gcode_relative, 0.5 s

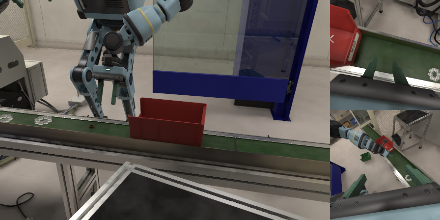R 450 -87 826, 23 77 -60, 92 -37 -12, 110. L 586 218 515, 50 0 -87, 1 -100 1, 42. Camera 1401 580 912, -88 -16 -44, -19 98 2

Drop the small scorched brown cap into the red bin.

T2 G91 G1 X-13.2 Y-51.7 Z-43.5 A0.2 B-1.0 C-4.3 S41.5
